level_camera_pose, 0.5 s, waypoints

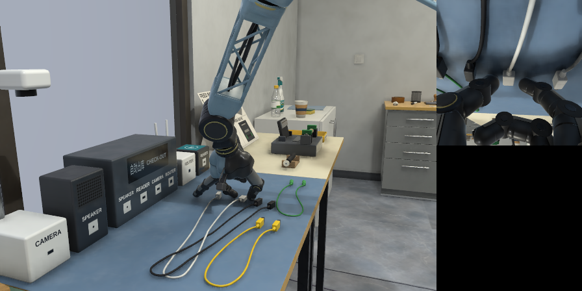R 61 357 1015, 23 84 50, -91 1 41, 27, tips 0 -26 178, 30 126 156, 0 24 178, -30 -25 119. Camera 382, 0 21 98, 100 1 0
R515589504523584550409501541027t500500500i500500500m500500500r500500500

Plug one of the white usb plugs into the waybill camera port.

R515590504523584550409500541032t500496497m500501499
